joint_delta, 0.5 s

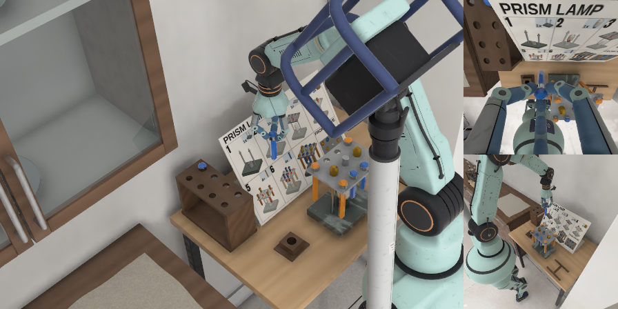R joints -7 19 103 -1 53 120, 474 62 1072, 1 0 -100, -37 -93 0, 18, tips 0 -16 146, 15 9 146, -16 10 146. Torso joints 320. Base. Camera -539 819 2231, 61 -38 -70, -59 -80 -9

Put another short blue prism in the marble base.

R640416601510488333485t500515492i482490489m518488489 B500500500
